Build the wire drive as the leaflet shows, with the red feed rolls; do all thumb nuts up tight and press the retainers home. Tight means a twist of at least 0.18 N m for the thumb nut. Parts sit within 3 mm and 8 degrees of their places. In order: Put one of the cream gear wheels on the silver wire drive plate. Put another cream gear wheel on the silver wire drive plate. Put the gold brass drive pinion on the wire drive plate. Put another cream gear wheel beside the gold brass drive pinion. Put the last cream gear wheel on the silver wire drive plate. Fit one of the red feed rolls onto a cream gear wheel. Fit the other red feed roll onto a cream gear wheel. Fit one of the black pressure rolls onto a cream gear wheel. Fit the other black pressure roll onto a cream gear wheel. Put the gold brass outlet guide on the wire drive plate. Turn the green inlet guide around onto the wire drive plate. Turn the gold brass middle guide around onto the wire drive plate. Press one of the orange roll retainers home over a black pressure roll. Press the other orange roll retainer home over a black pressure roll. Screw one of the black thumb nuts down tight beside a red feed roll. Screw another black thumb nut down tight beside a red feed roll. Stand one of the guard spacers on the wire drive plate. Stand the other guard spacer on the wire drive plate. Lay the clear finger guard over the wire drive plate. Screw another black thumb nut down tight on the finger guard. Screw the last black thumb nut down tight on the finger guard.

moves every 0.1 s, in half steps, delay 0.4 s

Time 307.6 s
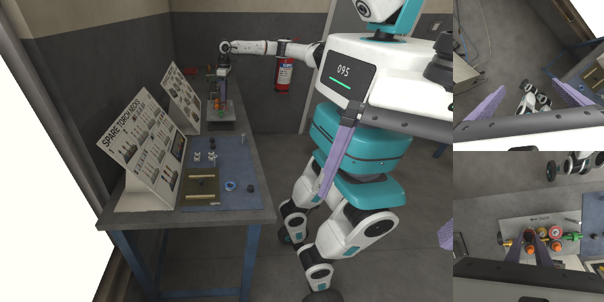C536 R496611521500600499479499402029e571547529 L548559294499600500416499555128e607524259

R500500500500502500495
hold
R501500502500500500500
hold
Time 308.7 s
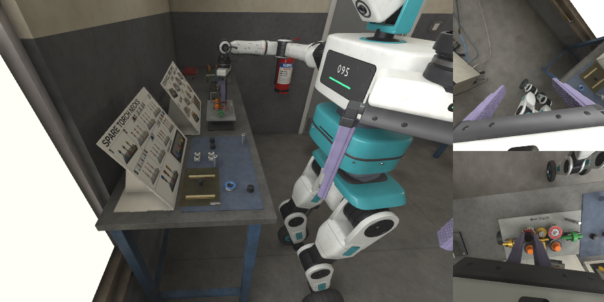C536 R496611521499600499479499402022e571547529 L548559294499600500416499555128e607524259

R501504502500588500500
R501504502500600500500
R501504502500604500500
R501504502500604500500
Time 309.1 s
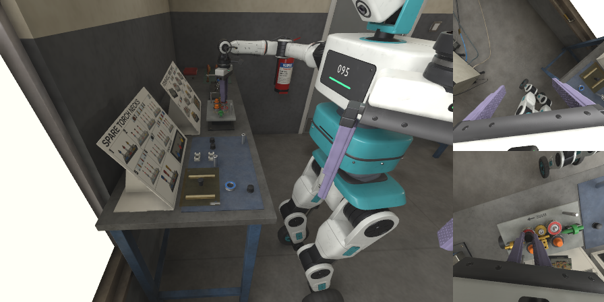C536 R496611521499600499457499410022e571547529 L548559294499600500416499555128e607524259

R501504502500606500500
R501502502500606500500
R501502502500604500500
R501502502500604500500
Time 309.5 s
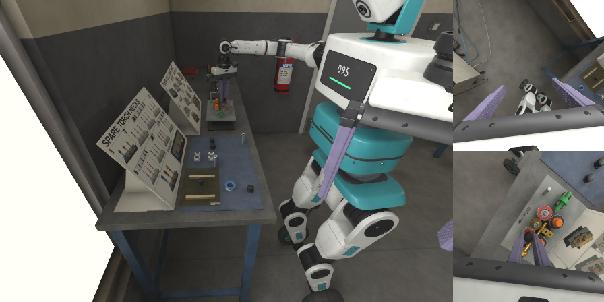C536 R496611521498600500409498459022e571547529 L548559294499600500416499555128e607524259

R501502502500606500500
R501502502500606500500e498494501
R501502502500604500500e498494501
R501502502500604500500e500498500
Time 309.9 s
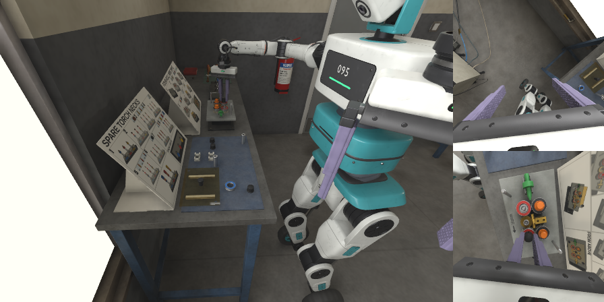C536 R496611521499600501406498535022e571547529 L548559294499600500416499555128e607524259

R501502502500604500500
R501502502500604500500
R500502500500606500500
R498502501500606500500
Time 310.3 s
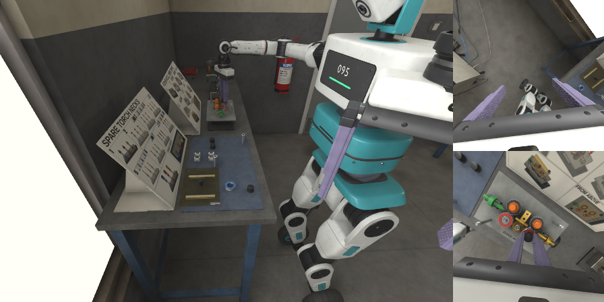C536 R496611521499600501458499591022e571546529 L548559294499600500416499555128e607524259

R498502501500604500500
R501502502500604500500
R500502500500606500500
R501502502502606499500
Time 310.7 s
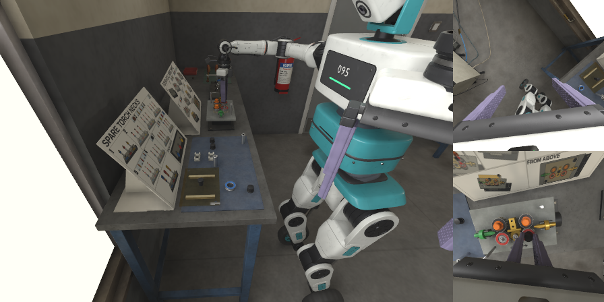C536 R496611521501600501535499594023e571547529 L548559294499600500416499555128e607524259

R500502503502604499500
R500500503500604500500
R501500502500606500500
R500500500500604500500
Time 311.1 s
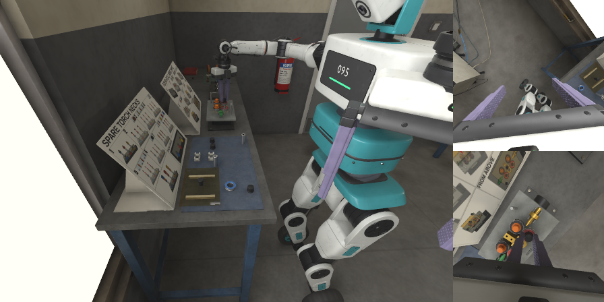C536 R496611521501600500590499543022e571547529 L548559294499600500416499555128e607524259

R502500499500590500500
R500500500500574500500
R499500498500556500500
R499500498500540500500
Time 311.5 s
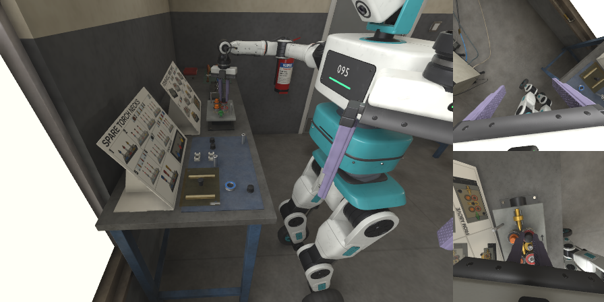C536 R496611522501600500594499467023e571547529 L548559294499600500416499555128e607524259

R499500498498522501500
hold
R500500500500502500500
hold
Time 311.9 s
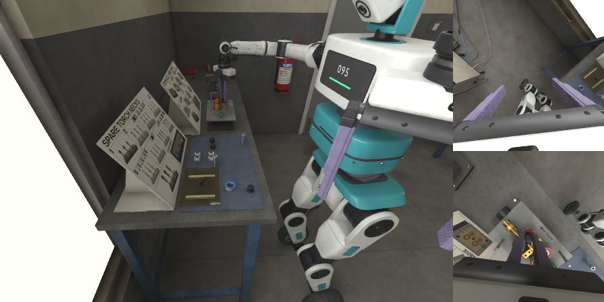C536 R496611521501600499562499422022e571547529 L548559294499600500416499555128e607524259

R500500500500500500492
hold
R500498500500500500515
R500498500500500500507
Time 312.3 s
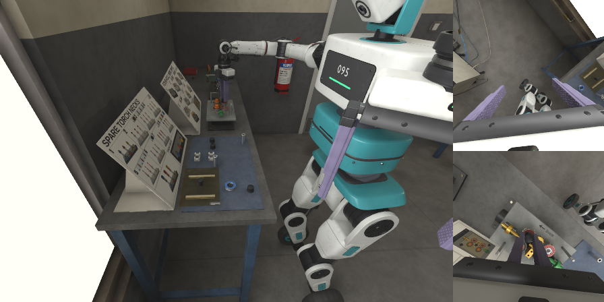C536 R496611521500600499555499416022e571547529 L548559294499600500416499555128e607524259

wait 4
R500500500500498500500
R500502500500486500500
R500502500500468500500
R500500500500446500500
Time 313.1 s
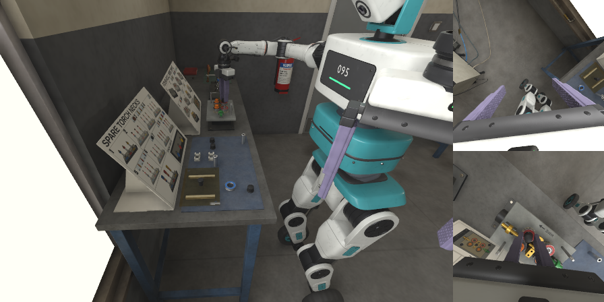C536 R496611521500600499555499416029e571547529 L548559294499600500416499555128e607524259

R500500500500430500500
R500500500500424500500
R500500500500424500500
R500500500500424500500
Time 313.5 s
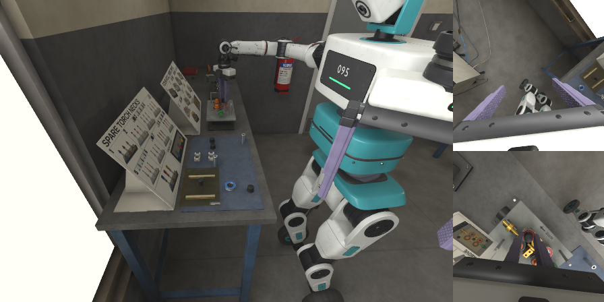C536 R496611521500600499568499427029e571547529 L548559294499600500416499555128e607524259

R500502500500424500500
R500502500500426500500
R500500500500432500500
R500498500500446500500
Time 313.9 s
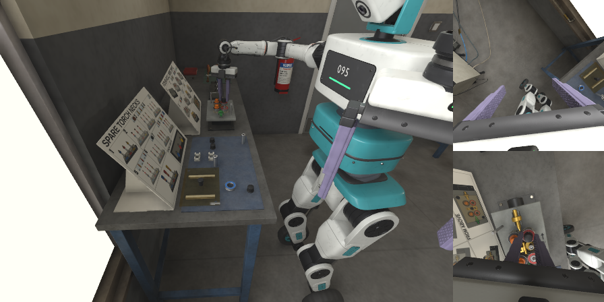C536 R496611521501600499597499475029e571547529 L548559294499600500416499555128e607524259

R500500500500464500500
R500500500500482500500
hold
hold
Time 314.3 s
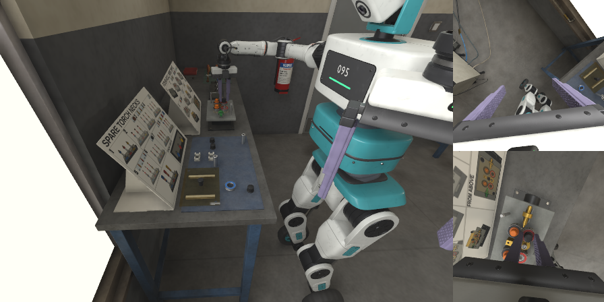C536 R496611521501600500596499527029e571547529 L548559294499600500416499555128e607524259

R500500500500500500492
hold
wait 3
R500500500500500500492
hold
